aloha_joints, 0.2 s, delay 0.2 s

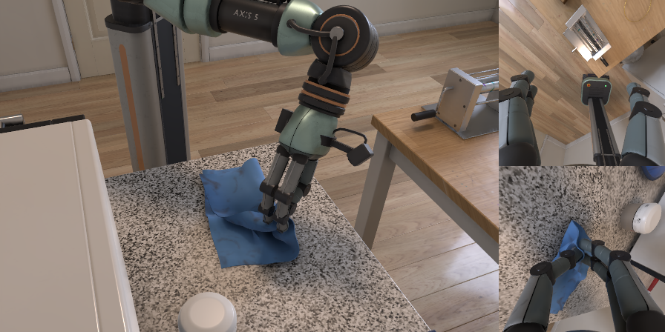R joints 13 23 76 -7 -94 97, 454 -522 56, -12 -49 -87, -20 -84 50, 0, tips 0 -7 146, 12 4 148, -12 3 148. L joints 57 0 58 0 -115 90, 657 237 291, 0 0 -100, 0 -100 0, 126, tips 0 75 145, 12 -74 147, -12 -74 147. Torso joints 920. Camera 580 -924 474, -30 72 -63, 91 41 2
[0.994, -0.001, 1.018, -0.001, -2.012, 1.571, 1.00, 0.000, 0.075, 0.145, 0.012, -0.074, 0.147, -0.012, -0.074, 0.147, 0.227, 0.409, 1.320, -0.122, -1.636, 1.690, 0.00, 0.000, -0.007, 0.146, 0.012, 0.004, 0.148, -0.012, 0.003, 0.148, 0.920]

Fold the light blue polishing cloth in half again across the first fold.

[0.994, -0.001, 1.018, -0.002, -2.011, 1.571, 1.00, 0.000, 0.075, 0.145, 0.012, -0.074, 0.147, -0.012, -0.074, 0.147, 0.113, 0.562, 1.428, 0.184, -1.521, 1.483, 0.00, 0.000, 0.006, 0.140, 0.012, -0.007, 0.143, -0.012, -0.008, 0.142, 0.920]
